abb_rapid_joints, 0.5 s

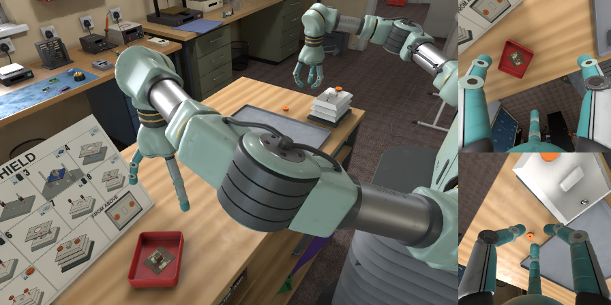R joints 101 52 -91 72 -129 123 60, 555 -422 125, 0 0 -100, -12 99 0, 36, tips 0 -26 147, 23 13 147, -22 13 147. L joints 121 37 -115 65 -105 118 -106, 579 328 221, 0 0 -100, 0 -100 0, 142, tips 0 82 147, 71 -41 147, -71 -41 147. Torso joints 305. Base. Camera 208 636 655, 45 -64 -62, -84 -54 -5
T_ROB_R: MoveAbsJ [101.1,52.3,-91.0,71.9,-128.7,123.4,59.9], vmax, fine, tool0;
T_ROB_R: g_MoveTo 36.1;
T_ROB_R: Set_thumb [0.0,-26.1,146.6];
T_ROB_R: Set_index [22.6,12.9,146.5];
T_ROB_R: Set_middle [-22.4,13.2,146.6];
T_ROB_L: MoveAbsJ [121.3,36.9,-115.1,65.0,-105.5,117.9,-105.9], vmax, fine, tool0;
T_ROB_L: g_MoveTo 142.1;
T_ROB_L: Set_thumb [0.0,82.0,146.6];
T_ROB_L: Set_index [71.1,-41.0,146.5];
T_ROB_L: Set_middle [-71.1,-41.0,146.5];
Set_torso [305.0];
Set_base [0.0,0.0,0.0];

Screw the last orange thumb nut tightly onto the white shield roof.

T_ROB_R: MoveAbsJ [96.6,41.2,-96.0,56.7,-121.1,111.1,7.5], vmax, fine, tool0;
T_ROB_R: g_MoveTo 35.9;
T_ROB_R: Set_thumb [0.0,-25.7,146.6];
T_ROB_R: Set_index [22.8,12.9,146.7];
T_ROB_R: Set_middle [-21.8,13.6,146.6];
T_ROB_L: MoveAbsJ [121.4,36.9,-115.1,65.1,-105.5,117.9,-105.9], vmax, fine, tool0;
